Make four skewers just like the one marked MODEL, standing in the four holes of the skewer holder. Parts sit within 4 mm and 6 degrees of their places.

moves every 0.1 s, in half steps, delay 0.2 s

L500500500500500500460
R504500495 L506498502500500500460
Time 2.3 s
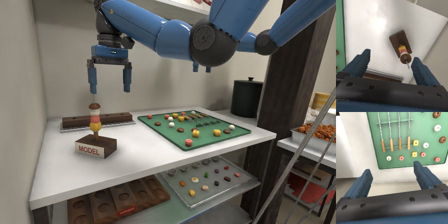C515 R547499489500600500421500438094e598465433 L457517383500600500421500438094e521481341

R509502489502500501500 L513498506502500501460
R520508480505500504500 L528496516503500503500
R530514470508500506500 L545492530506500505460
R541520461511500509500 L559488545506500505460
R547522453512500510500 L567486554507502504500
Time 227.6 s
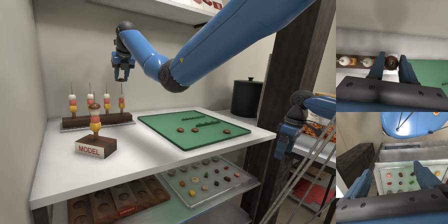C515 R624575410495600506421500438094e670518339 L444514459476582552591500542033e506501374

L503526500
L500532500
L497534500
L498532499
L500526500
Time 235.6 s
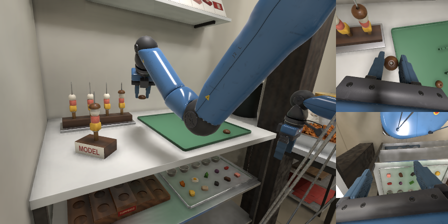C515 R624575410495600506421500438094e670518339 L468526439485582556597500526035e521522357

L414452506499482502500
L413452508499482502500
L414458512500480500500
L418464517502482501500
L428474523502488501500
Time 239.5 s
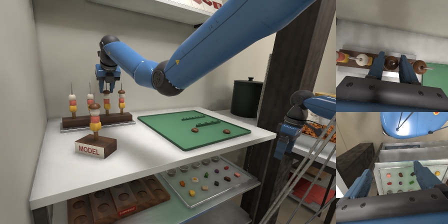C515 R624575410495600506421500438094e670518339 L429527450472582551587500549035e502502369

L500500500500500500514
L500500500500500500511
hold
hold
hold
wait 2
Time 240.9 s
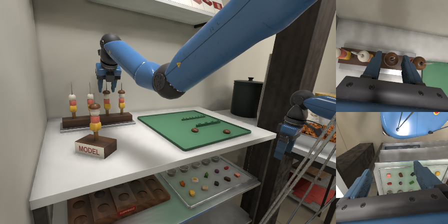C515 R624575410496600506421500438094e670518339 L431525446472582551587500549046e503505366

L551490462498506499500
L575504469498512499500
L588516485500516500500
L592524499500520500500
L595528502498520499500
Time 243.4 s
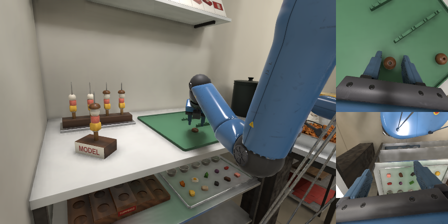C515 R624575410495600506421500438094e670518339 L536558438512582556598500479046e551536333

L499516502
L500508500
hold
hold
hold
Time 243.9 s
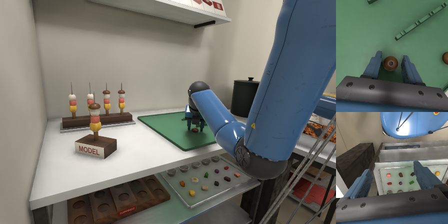C515 R624575410495600506421500438094e670518339 L536563439512582556598500479046e551537332

L498500499500500500484
hold
L500500497
hold
hold
hold
L500500500500500500493
L500500500500500500504
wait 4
L500502500
hold
hold
L500496500
L498490499
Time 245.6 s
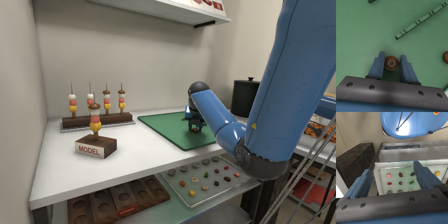C515 R624575410495600506421500438094e670518339 L536563438512582557598500479034e551537331

L498476499
L497464497
L480454499500496500500
L460450498498492499500
L438454500498488499500
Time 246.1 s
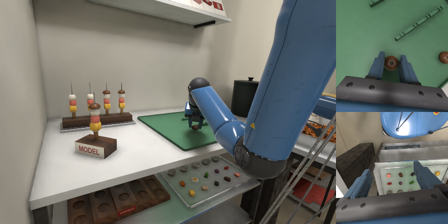C515 R624575410495600506421500438094e670518339 L535557438512582557598500480034e550536333

L422460502500486500500
L415460499500484500500
L413462495500482500500
L410464495499482502500
L409464497499484502500
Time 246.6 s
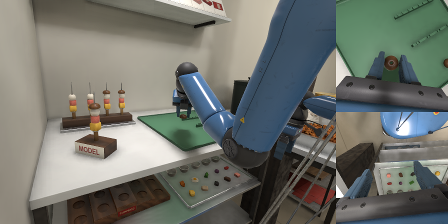C515 R624575410495600506421500438094e670518339 L516545437505582557600499492034e543534341

L409466497502484501500
L412468496500484500500
L413464498499482502500
L410462498499482502500
L410464498500484500500
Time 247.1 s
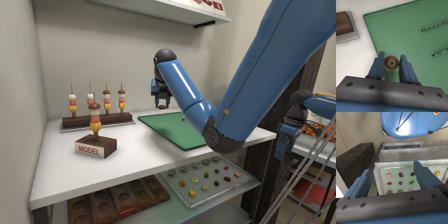C515 R624575410495600506421500438094e670518339 L491535436496582557600499508034e532530349

L412466496502484501500
L412466496502482501500
L412466496500482500500
L412464496499484502500
L410464495499484502500
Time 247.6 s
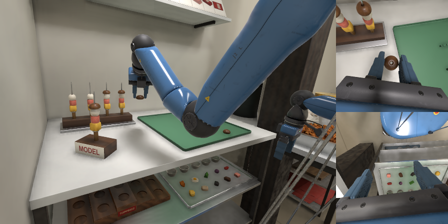C515 R624575410495600506421500438094e670518339 L466526435487582556597499524034e519522355

L410464495500482500500
L410466495502482501500
L413466495502484501500
L417466496500484500500
L416466500499484502500
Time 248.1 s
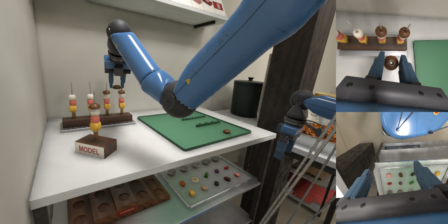C515 R624575410495600506421500438094e670518339 L442516434478582553592499539034e505511360

L415470507499484502500
L425482521502488501500
L439492529502494501500
L457502529
L472508527
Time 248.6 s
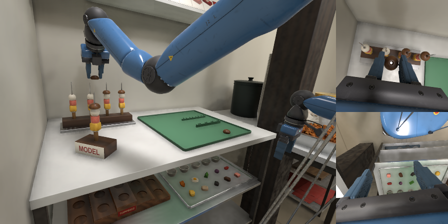C515 R624575410495600506421500438094e670518339 L420510436472582550586499550034e493496365

L487512518
L496510507
L500506503
hold
hold
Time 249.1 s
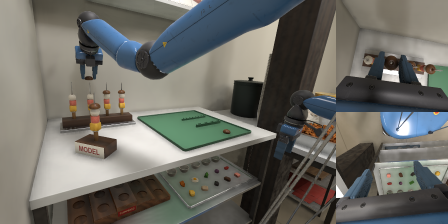C515 R624575410495600506421500438094e670518339 L414512441471582550586500551034e491491367

hold
L503502500
L503504500
L503508500
L500512500
L500514500
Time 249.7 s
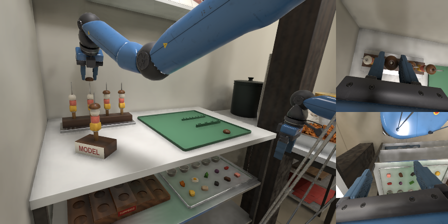C515 R624575410495600506421500438094e670518339 L414513441471582550586500551034e491492367

L500514500
L500520500
L500526500
L500532500
L500536500
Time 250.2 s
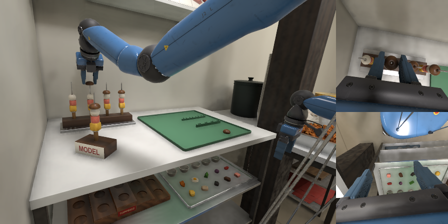C515 R624575410495600506421500438094e670518339 L414518441471582550586500551034e492494366

L500532500
L500526500
L500518500
L500512500
hold
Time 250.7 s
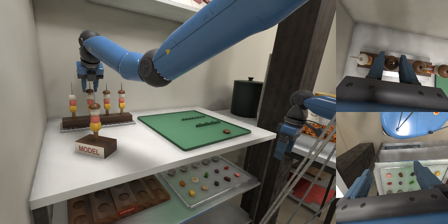C515 R624575410495600506421500438094e670518339 L414526441471582550586500551034e494496365

L501502498
hold
hold
L500502500500500500514
L500502500500500500512
hold
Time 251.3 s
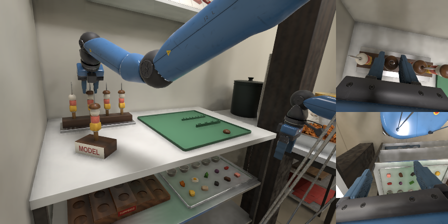C515 R624575410495600506421500438094e670518339 L414527441471582550586500551034e494497365

hold
hold
hold
L500498500
hold
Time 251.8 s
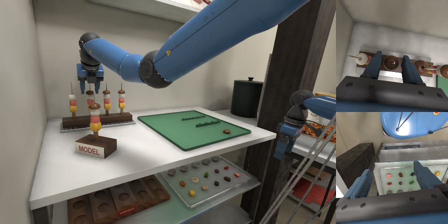C515 R624575410495600506421500438094e670518339 L414527441471582550586500551046e494497365

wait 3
L502496494
L506492490
L510488482
L513484475
L520480464
L529478459
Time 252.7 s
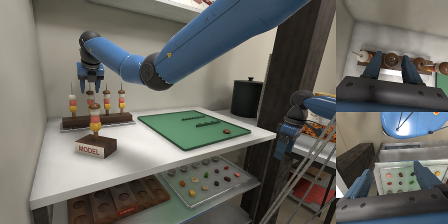C515 R624575410496600506421500438094e670518339 L416525438471582550586500551046e495500363

L549482463498504499500
L573490472498510499500
L588502488500516500500
L594514500500518500500
L594520509498518499500
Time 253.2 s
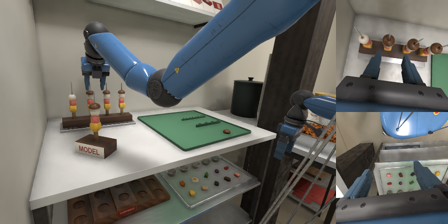C515 R624575410496600506421500438094e670518339 L429521429473582551588500547046e504512357

L595522512498520499500
L593522510500520500500
L594520509501520498500
L596518507501518498500
L596518507500518500500
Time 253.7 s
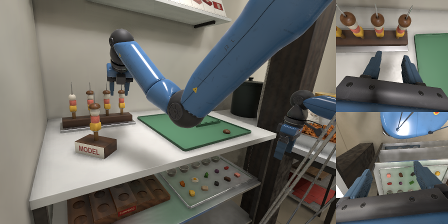C515 R624575410496600506421500438094e670518339 L455527431482582555595500530046e517522354

L597520506498520499500
L595520505498520499500
L594520506500518500500
L594520506501518498500
L597522506501520498500
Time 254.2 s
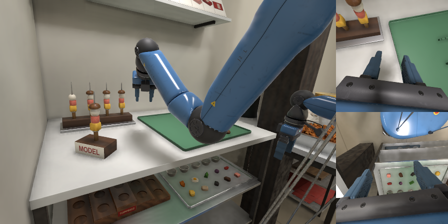C515 R624575410496600506421500438094e670518339 L481532433492582557599501513046e530529349

L595524505500520500500
L594524506498518499500
L593520508498518499500
L593518508500518500500
L594518506501518498500
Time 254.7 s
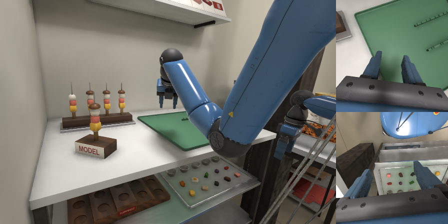C515 R624575410496600506421500438094e670518339 L508538435502582557600500496046e541533343

L595520505501518498500
L594520506500520500500
L594520506500520500500
L594520506500518497500
L594520506500518497500
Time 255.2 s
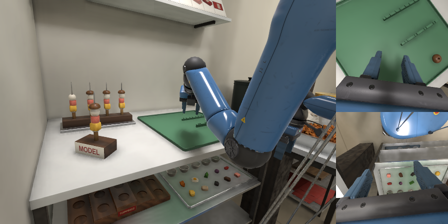C515 R624575410496600506421500438094e670518339 L534543437512582556598501478046e549535338

L595522505500518500500
L595522505500518500500
L595522505500518500500
L587522505501518498500
L576524506501516498500
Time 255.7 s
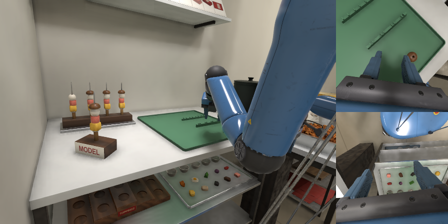C515 R624575410496600506421500438094e670518339 L560549439521582553593500462046e554536336

L548530501500510500500
L521536500
L506538500
L501534498
L500524497
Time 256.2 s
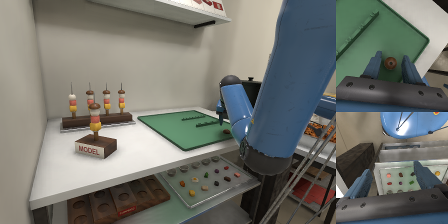C515 R624575410495600506421500438094e670518339 L574558439526582551589501454046e555536334

L500514500
hold
L500500500
hold
hold
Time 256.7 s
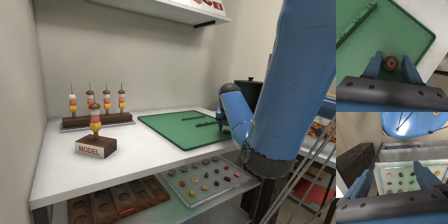C515 R624575410495600506421500438094e670518339 L574563439526582551589500454046e555537333

L498500499500502500483
L498502499
hold
hold
hold
hold
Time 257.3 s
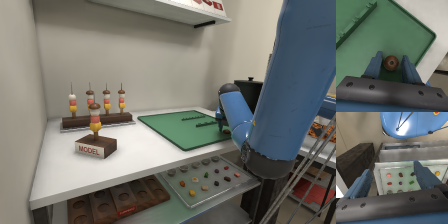C515 R624575410495600506421500438094e670518339 L574563439527582551588500453035e555537332

hold
L500500500500500500493
L500500500500500500504
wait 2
L500494500
L500488500
L500474500
L494462500500498500500
L474454497498494499500
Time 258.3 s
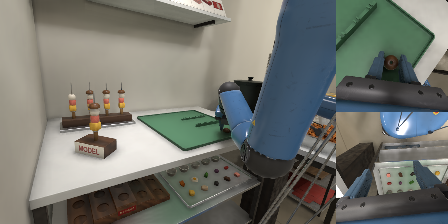C515 R624575410495600506421500438094e670518339 L574560439527582551588501453035e555536333

L451452496500492500500
L427460494500488500500
L411468493500484500500
L406474494500484500500
L406478494500484500500
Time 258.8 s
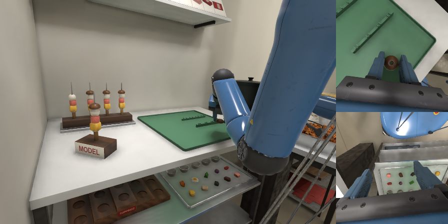C515 R624575410495600506421500438094e670518339 L559549438522582553592500461035e553536335

L406476494500482500500
L404474493499482502500
L406474494499482502500
L405474496500482500500
L405474496500484500500
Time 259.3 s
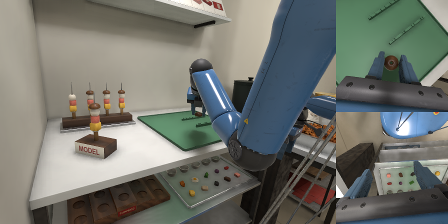C515 R624575410495600506421500438094e670518339 L533542436514582556597499477035e548535338

L404476493499484502500
L404476493499482502500
L407476492500482500500
L407474492502482501500
L406474491500484503500
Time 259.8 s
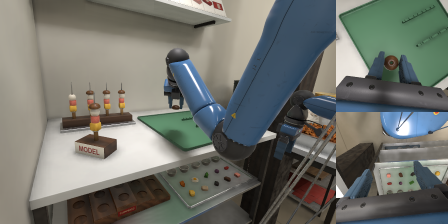C515 R624575410495600506421500438094e670518339 L506535434505582557600499493035e539533344

L403474491499484502500
L403474491500482500500
L404472490500482500500
L404472490500482500500
L406472491499484502500
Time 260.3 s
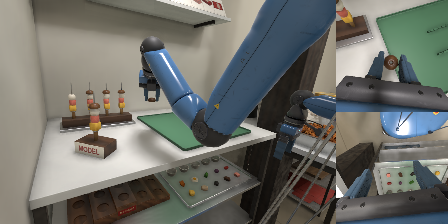C515 R624575410495600506421500438094e670518339 L480528431496582557600499509035e526527350

L404470493499484502500
L404470493502482501500
L404472493502482501500
L404476490500482500500
L404478490499482502500
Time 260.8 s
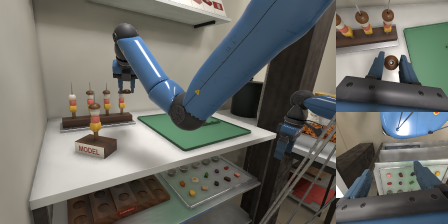C515 R624575410495600506421500438094e670518339 L453520428486582556597499524035e512519355

L405476488500484503500
L406474491502484501500
L407476492500482500500
L407476492499482502500
L405476495500484503500
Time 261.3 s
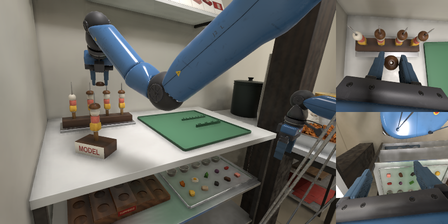C515 R624575410495600506421500438094e670518339 L427514426478582553592499540035e497507357

L404476503502486501500
L416482516500488500500
L433490524499492502500
L453502528500496503500
L471510528
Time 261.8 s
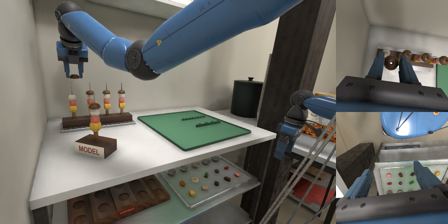C515 R624575410495600506421500438094e670518339 L403509428472582549587499550035e484488361

L486512520
L497510510
hold
hold
hold
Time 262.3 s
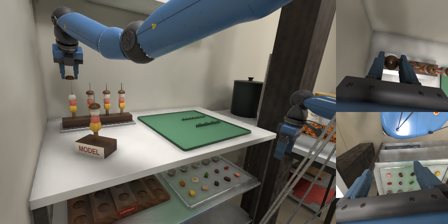C515 R624575410495600506421500438094e670518339 L398512432471582550586500551035e483482363

L503502500
L504506501
L504510501
L503512500
L501512498
L500514500
